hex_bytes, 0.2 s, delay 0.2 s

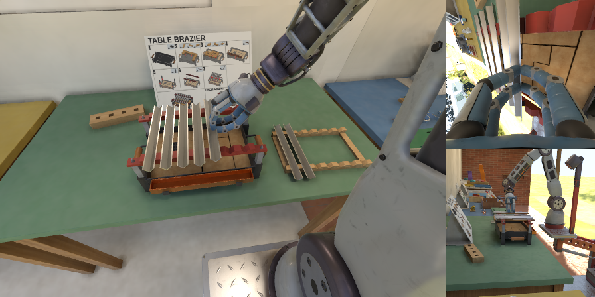R -20 335 384, -70 71 -10, 70 71 10, 0, tips 18 -6 146, 18 6 146, -18 6 146, -18 -6 146. Base. Camera 503, 0 76 65, 100 0 0

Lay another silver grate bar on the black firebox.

80382A827800800800FEC800800800800800800800800800800800800800800800
